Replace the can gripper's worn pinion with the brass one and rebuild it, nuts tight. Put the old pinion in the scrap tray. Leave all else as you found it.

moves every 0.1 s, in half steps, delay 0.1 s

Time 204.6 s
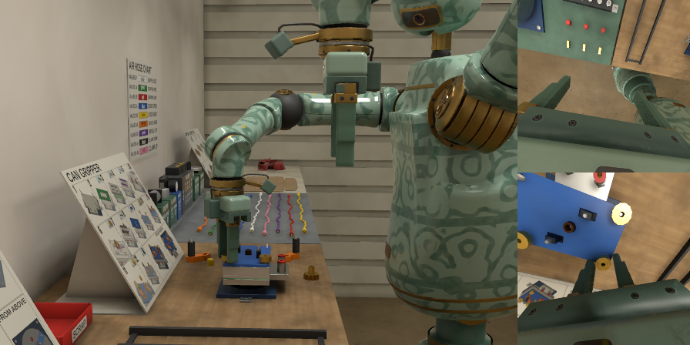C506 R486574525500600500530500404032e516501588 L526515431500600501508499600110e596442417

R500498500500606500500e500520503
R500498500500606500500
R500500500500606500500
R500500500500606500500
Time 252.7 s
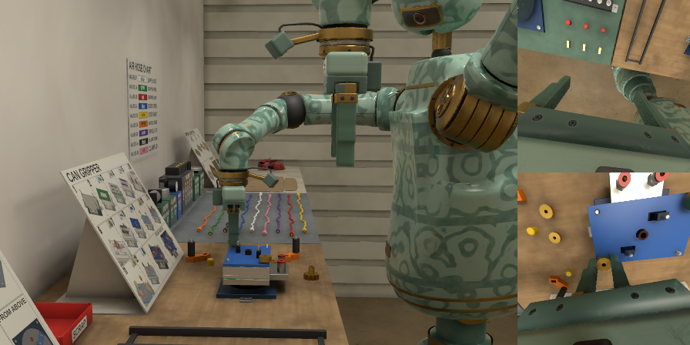C506 R488574556500600500527500404024e521499617 L526515431500600501508499600110e596442417

R500500500502394501500
R500500500500394503500
R500500500500394503500
R500500500502394501500
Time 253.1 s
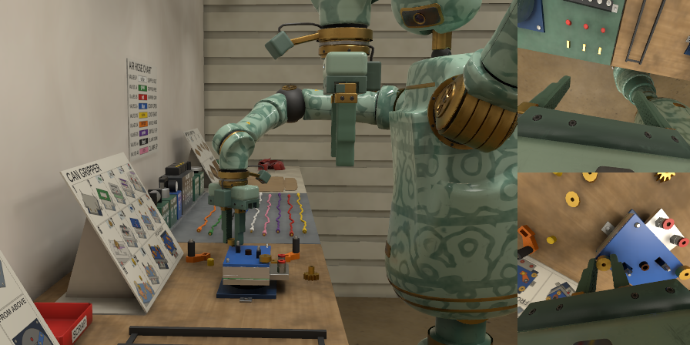C506 R488574556500600500588500453024e521495616 L526515431500600501508499600110e596442417

R500500500502392501500
R500500500502392501500
R500500500502394501500
R500500500502394501500
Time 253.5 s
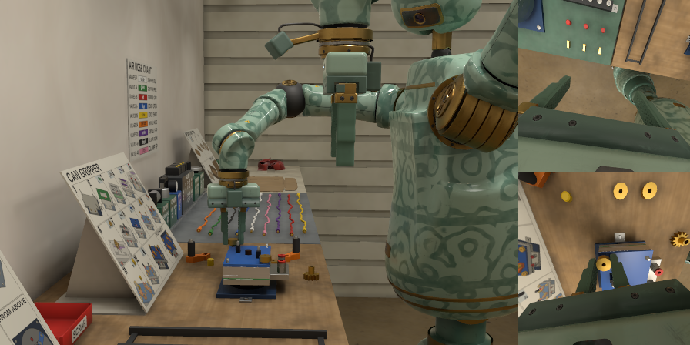C506 R487574556500600500595500533024e521492615 L526515431500600501508499600110e596442417

R500500500502394501500
R500500500502394501500
R500500500500394500500
R500500500500394500500
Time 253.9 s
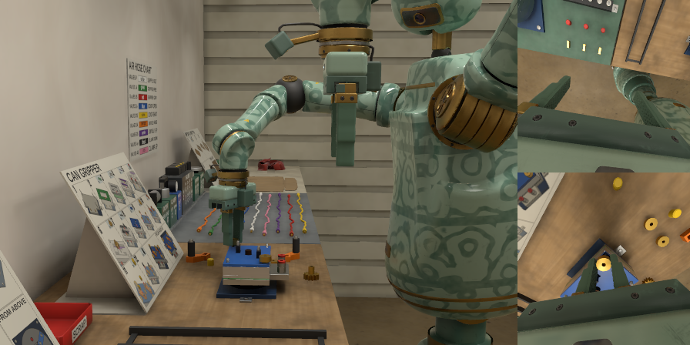C506 R487574556500600500542500591024e521490613 L526515430500600501508499600110e596442417

R500500500502394501500
R500500500502402501514
R500500500502440501509
R500500500502478501500
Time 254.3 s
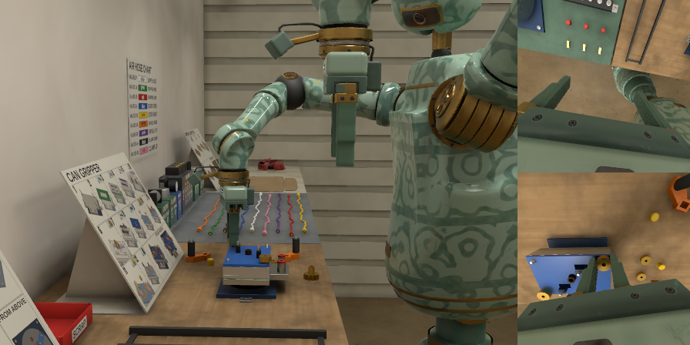C506 R487574556500600500470500595038e521488613 L526515431500600501508499600110e596442417

hold
R502498501500508500500
R502498501498546499500
R500498500498586499500
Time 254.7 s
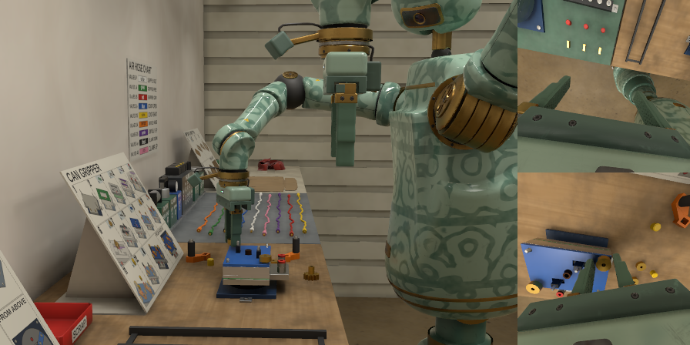C506 R487574556500600500472500596033e521488613 L526515430500600501508499600110e596442417

R500500500500602500500
R502500501500606500500
R502500501497606500500
R502500501499606502500
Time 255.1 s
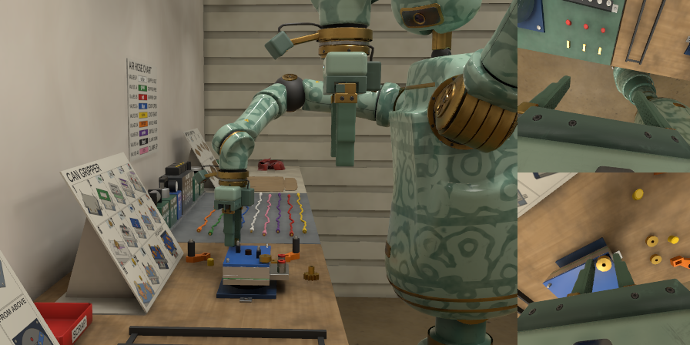C506 R487574556500600500547500588033e521490614 L526515430500600501508499600110e596442417

R502498501500606500500
R501498498498606499500
R501500498498606499500
R503500500500606500500
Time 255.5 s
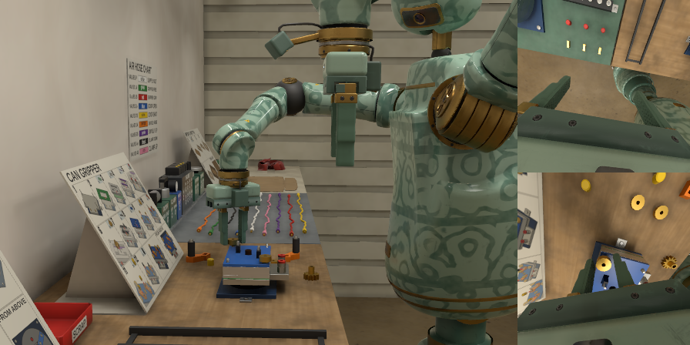C506 R488574556500600500596500526033e521493615 L526515430500600501508499600110e596442417

R502500501500606500500
R501500498497606500500
R500500500499606502500
R500498500500606500500
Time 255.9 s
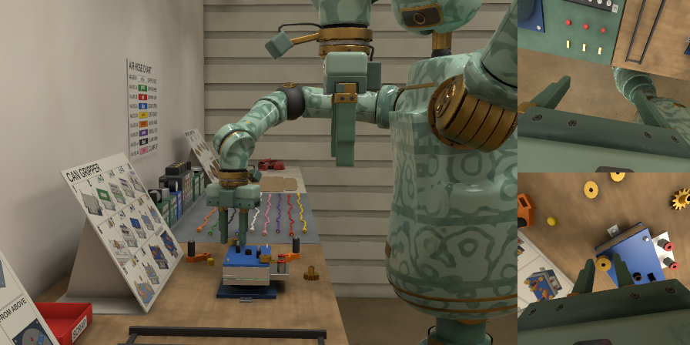C506 R488574556500600500585500448033e521496616 L526515431500600501508499600110e596442417

R503500500498606499500
R501500498500606500500
R500500500500606500500
R500498500500606500500
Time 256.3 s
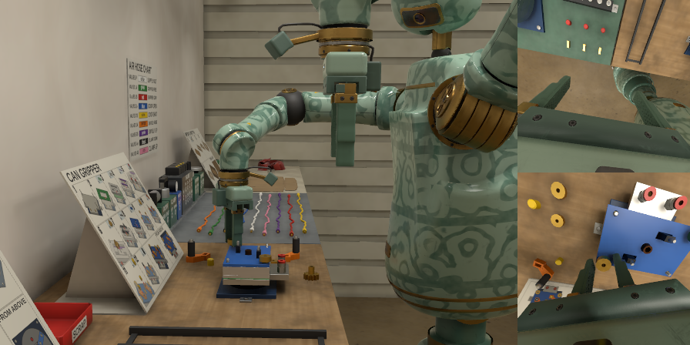C506 R488574556500600500521500402033e521500617 L526515431500600501508499600110e596442417

R500500500498604499500
R500500500498604499500
R500500500500606500500
R500498500500606500500
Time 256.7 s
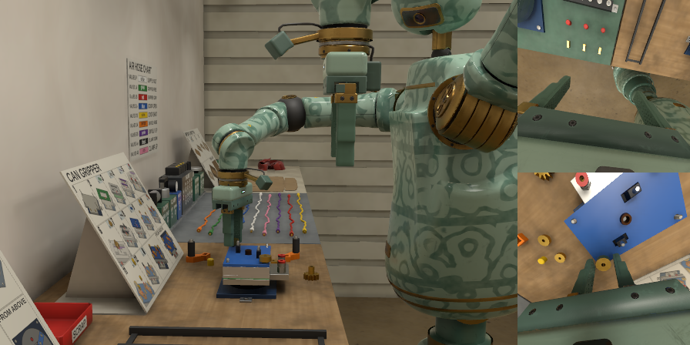C506 R487574556500600500444500417033e522504618 L526515431500600501508499600110e596442417

R502500501500606500500
R502500501500606500500
R500500500500606500500
R500498500500606500500
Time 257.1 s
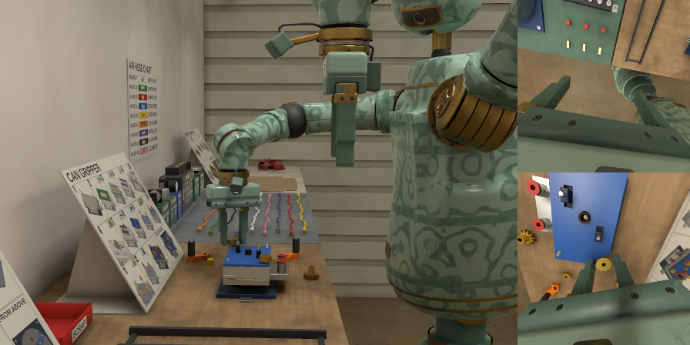C506 R487574556500600500401500484033e522509618 L526515431500600501508499600110e596442417

R501500498498604499500
R500500500498598499500
R499500502500562500500
hold
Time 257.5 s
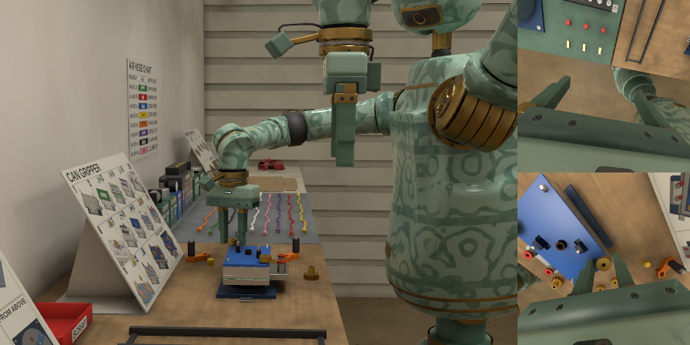C506 R487574556500600500416500555033e523513618 L526515431500600501508499600110e596442417

hold
R503498500500500500468
hold
hold
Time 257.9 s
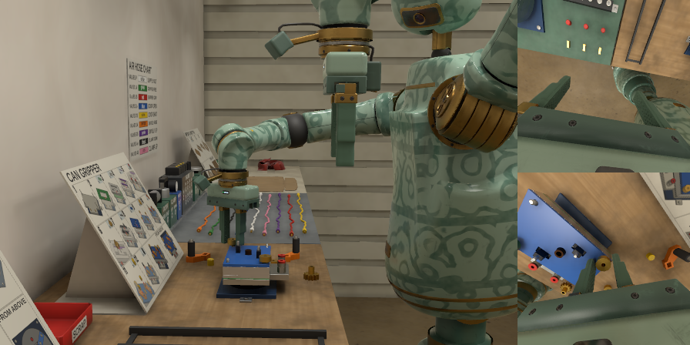C506 R487574556500600500419500558023e523514618 L526515430500600501508499600110e596442417

hold
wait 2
R500498500500454500500
R500498500502410501500
R500498500502394501500
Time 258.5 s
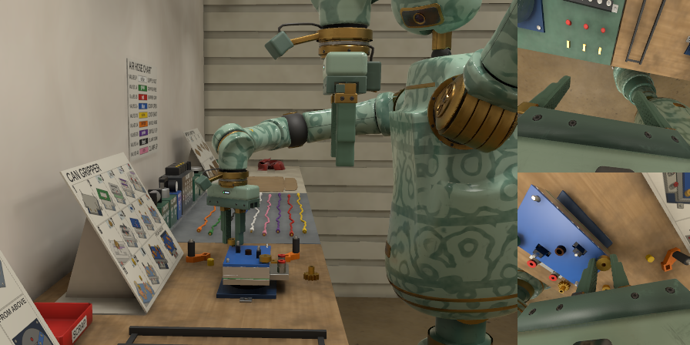C506 R487574556500600500407500537023e523511618 L526515431500600501508499600110e596442417

R500498500502394501500
R500498500500394503500
R500498500500394503500
R501498498502394501500
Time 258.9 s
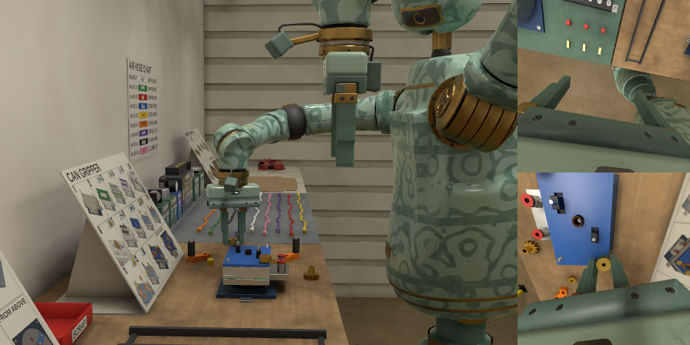C506 R487574556500600500409500459023e522506618 L526515431500600501508499600110e596442417

R501498498502394501500
R501498498500394500500
R501498498500394500500
R503498500502394501500
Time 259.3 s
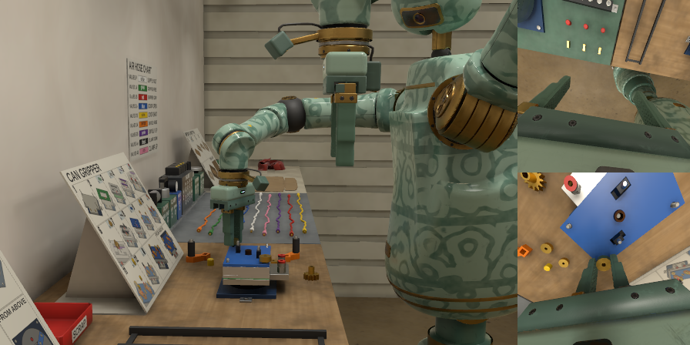C506 R487574556500600500467500405023e521501617 L526515431500600501508499600110e596442417

R502498501502394501500
R503498500500394500500
R501498498500394500500
R500498500502394501500
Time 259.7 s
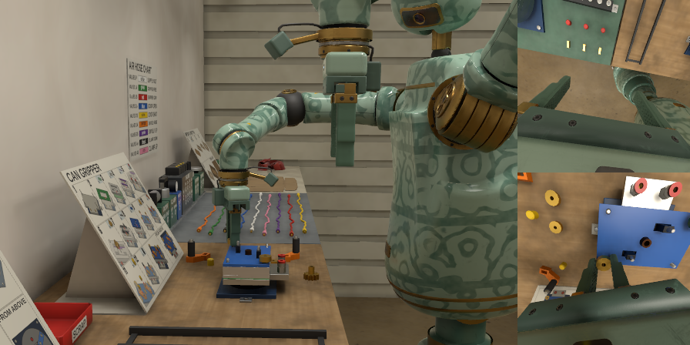C506 R488574556500600500546500411023e521498617 L526515431500600501508499600110e596442417

R502498501502394501500
R502498501502394501500
R502498501502392501500
R500498500502394501500
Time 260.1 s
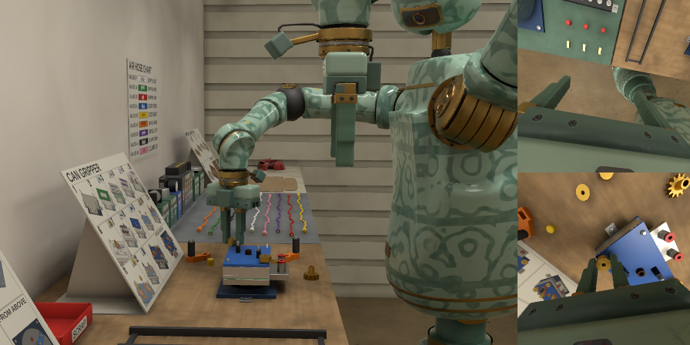C506 R487574556500600500596500472023e521494615 L526515430500600501508499600110e596442417

R500498500502394501500
R500498500502394501500
R500498500502394501500
R500498500500394500500
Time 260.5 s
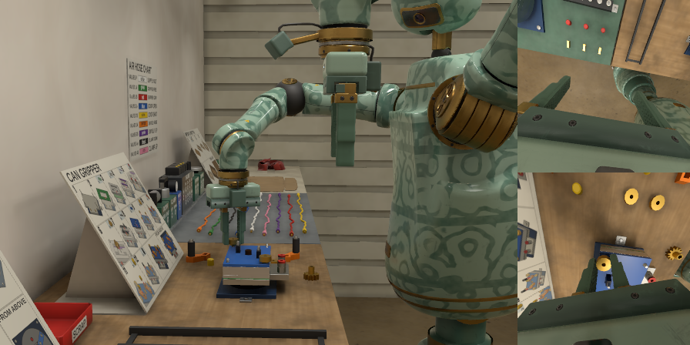C506 R487574556500600500586500551023e521491614 L526515431500600501508499600110e596442417

R500498500500394500500
R500498500502394501500
R500500500502394501500
R500500500500394500500
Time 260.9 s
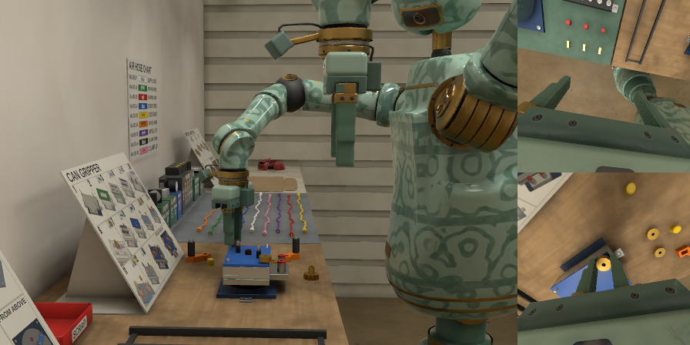C506 R487574556500600500523500597023e521489613 L526515431500600501508499600110e596442417

R500498500500402500500
R499496502502440501500
R500492500502480501500
hold
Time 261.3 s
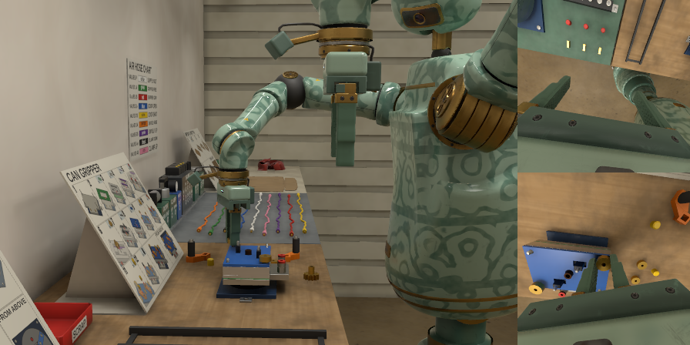C506 R487574556500600500466500594023e521487613 L526515431500600501508499600110e596442417

R502498501500500500500
R502500501
hold
hold
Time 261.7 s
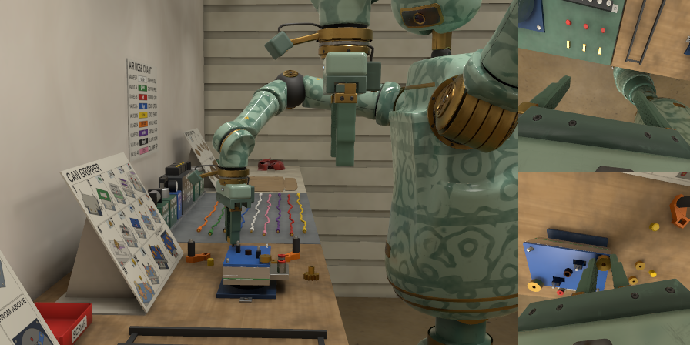C506 R487573556500600500466500594023e521487613 L526515431500600501508499600110e596442417

R500482500500504500500
R502470504500510500500
R501486524500520500500
R495514546500530500500
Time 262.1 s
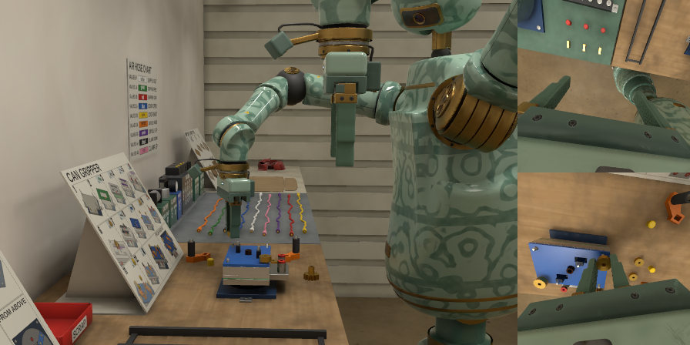C506 R487570558499600500474500597023e522485615 L526515430500600501508499600110e596442417

R493536562498534499500
R492548569500536500500
R493552570500538500500
R495552569500536500500
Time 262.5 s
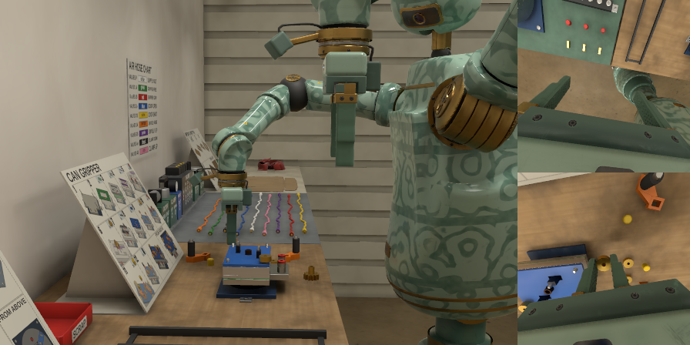C506 R486579572500600500501500600023e525491624 L526515431500600501508499600110e596442417

R495554559500534500500
R497554544502530501500
R498544524502518501500
R501530508500508500500
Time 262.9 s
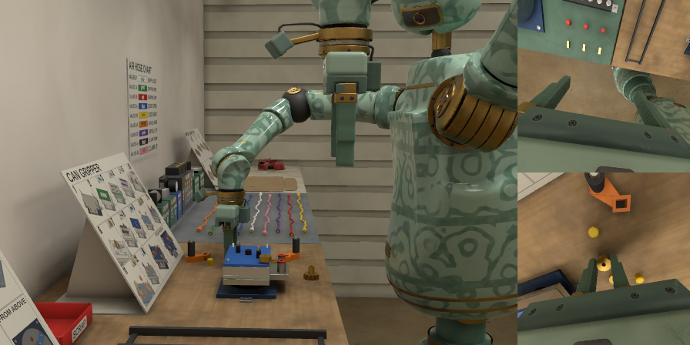C506 R485591582500600500522500598023e527498628 L526515431500600501508499600110e596442417

R500516500
hold
R500500500
R502500501500500500514
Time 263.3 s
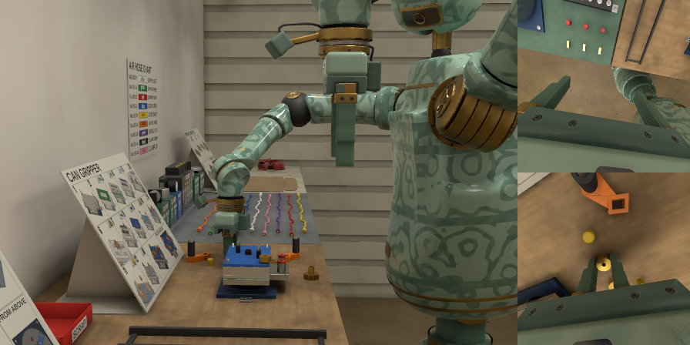C506 R485593582500600500523500597023e526500628 L526515431500600501508499600110e596442417

R503500500500500500510
hold
R500500500
hold
hold
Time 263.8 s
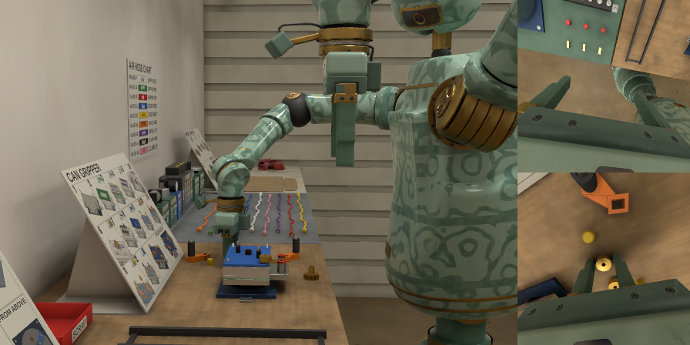C506 R485593582500600500523500597033e526500628 L526515431500600501508499600110e596442417

R500478500500502500500
R501456498499508502500
R506434487499520502500
R512422473500530500500
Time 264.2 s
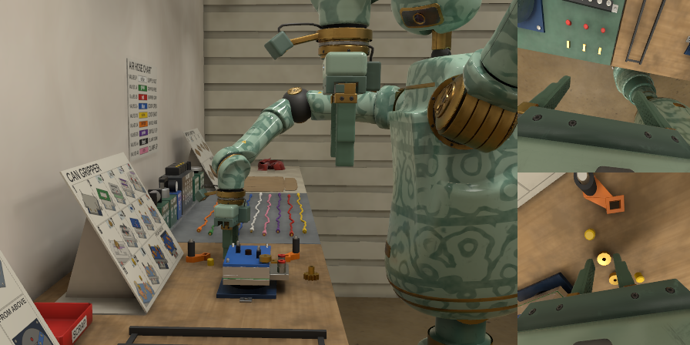C506 R485585581499600499530501595033e527495629 L526515431500600501508499600110e596442417

R520436449501534498500
R526456425500538500500
R530468415498538499500
R531468414498538499500
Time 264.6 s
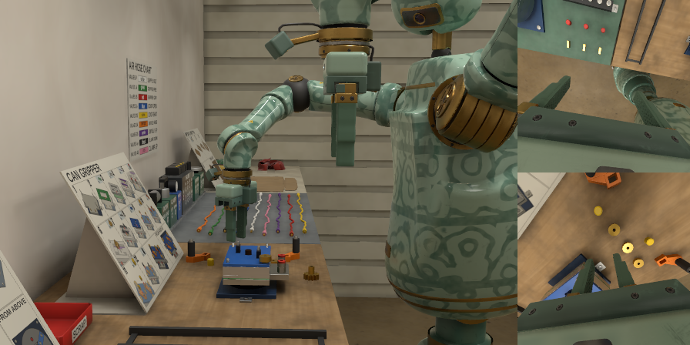C506 R490574567500600500556500583033e525489623 L526515430500600501508499600110e596442417

R532468412498538499500
R531470414500538500500
R532470415500538500500
R532470415498538499500
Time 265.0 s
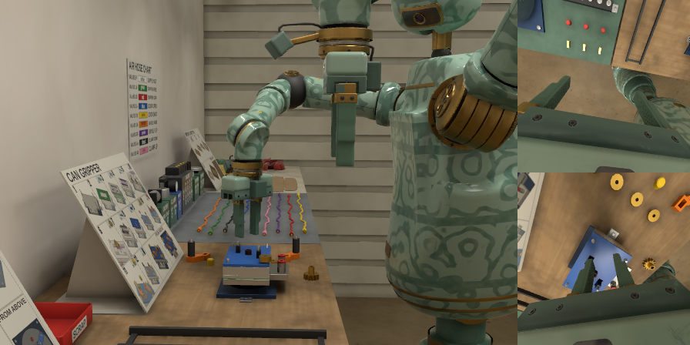C506 R497567548499600501577500563033e520487611 L526515430500600501508499600110e596442417

R532470412498538499500
R532474415498538499500
R528486424497538500500
R523506436499536502500
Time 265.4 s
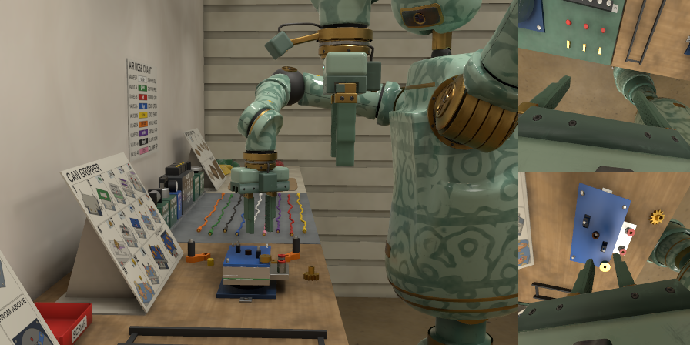C506 R503562529500600500592500538033e518486597 L526515430500600501508499600110e596442417

R514538462500530500500
R506562487498524499500
R500558500497514500500
R499538502499512502500
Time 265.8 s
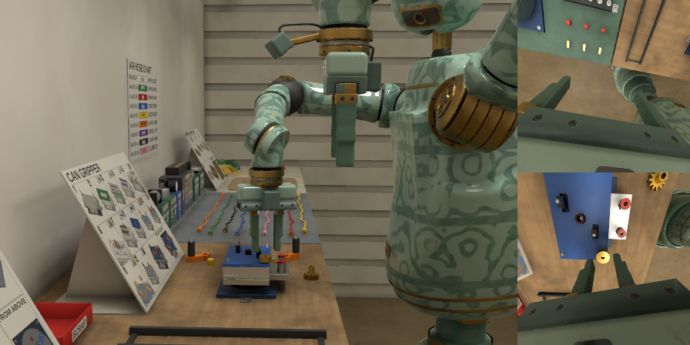C506 R505572524500600500598500521033e516494592 L526515431500600501508499600110e596442417

R502518501500546500500
R503504500500586500500
R500500500500604500500
R499500502500608500500
